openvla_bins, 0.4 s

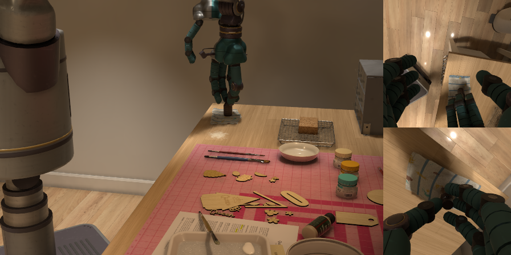R 142 -121 1920, -1 93 36, -37 -34 87, 20, tips 0 -24 232, 37 7 233, 0 24 235, -37 3 233. L 81 -301 2073, 1 95 30, 100 1 -6, 130, tips 0 81 232, 37 -77 235, 0 -77 235, -37 -78 235. Camera 558, -1 -95 -31

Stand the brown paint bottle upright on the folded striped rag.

128 128 128 128 128 128 32 128 122 129 128 130 128 128 135 130 128 130 128 128 128 128 128 128 128 165 128 128 128 128 128 128 128 128 128 128 128 128
